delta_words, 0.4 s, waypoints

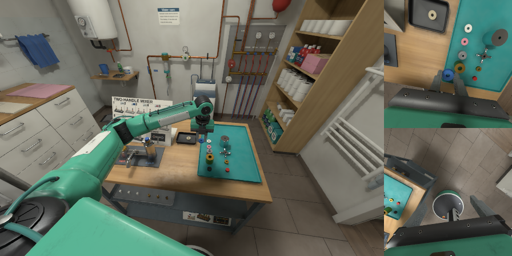R 521 338 112, 0 100 0, 57 0 -82, 110. L 49 492 483, 0 100 0, 100 0 -8, 29. Base. Camera 1480, 0 65 76, 100 0 0

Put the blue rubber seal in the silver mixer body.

R right 0 tipaway 0 L left 148 up 25 away 9 tipaway 0 close 5 B500500500
